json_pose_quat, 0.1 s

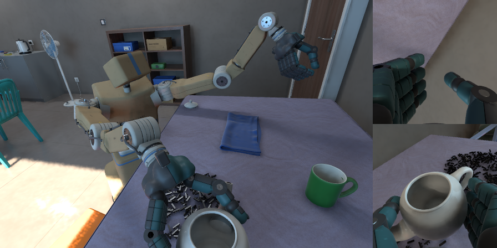R 1026 -103 119, 87 8 -48, -3 -97 -22, 129, tips 0 -80 180, 43 75 184, 14 75 184, -14 75 184, -43 75 184. L 747 646 260, 62 32 -71, 13 86 50, 37, tips 0 33 181, 43 -30 184, 14 -30 184, -14 -30 184, -43 -30 184. Camera 1206 -224 490, -77 42 -49, 51 86 -7
{"right": {"position": [1.026, -0.103, 0.119], "rotation": [0.089, -0.857, 0.071, -0.502], "gripper": 0.129, "thumb": [0.000, -0.080, 0.180], "index": [0.043, 0.075, 0.184], "middle": [0.014, 0.075, 0.184], "ring": [-0.014, 0.075, 0.184], "little": [-0.043, 0.075, 0.184]}, "left": {"position": [0.747, 0.646, 0.260], "rotation": [0.305, 0.147, 0.914, 0.224], "gripper": 0.037, "thumb": [0.000, 0.033, 0.181], "index": [0.043, -0.030, 0.184], "middle": [0.014, -0.030, 0.184], "ring": [-0.014, -0.030, 0.184], "little": [-0.043, -0.030, 0.184]}}

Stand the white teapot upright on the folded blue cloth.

{"right": {"position": [1.021, -0.103, 0.124], "rotation": [0.091, -0.856, 0.072, -0.503], "gripper": 0.114, "thumb": [0.000, -0.060, 0.183], "index": [0.043, 0.066, 0.185], "middle": [0.014, 0.066, 0.185], "ring": [-0.014, 0.065, 0.185], "little": [-0.043, 0.066, 0.185]}}
